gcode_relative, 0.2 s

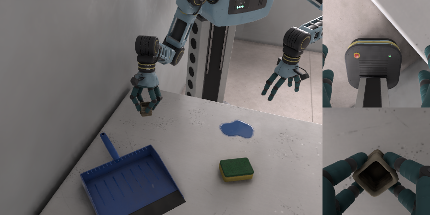R 281 -537 83, 29 -18 -94, -78 -61 -13, 17, tips 19 -17 130, 19 16 131, -19 19 131, -19 -19 131. L 411 -20 82, 0 0 -100, 0 -100 0, 112, tips 19 66 131, 19 -66 131, -19 -66 131, -19 66 131. Camera 1074 -856 789, -69 33 -64, 43 90 0

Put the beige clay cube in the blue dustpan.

T1 G91 G1 X37.9 Y-6.2 Z3.9 A-0.1 B-0.1 C-1.4 S2.2
T1 M100 (ring) 0.0 0.9 -0.5
